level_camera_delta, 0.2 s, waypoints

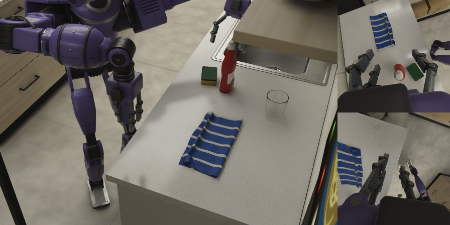R -128 907 1030, 1 100 -1, -93 1 36, 40. L 217 825 1351, -31 77 -56, -88 -1 48, 104. Camera 1068, 0 65 76, 100 0 0

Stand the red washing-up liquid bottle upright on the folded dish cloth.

R486496503501500501500 L513491524488503506500
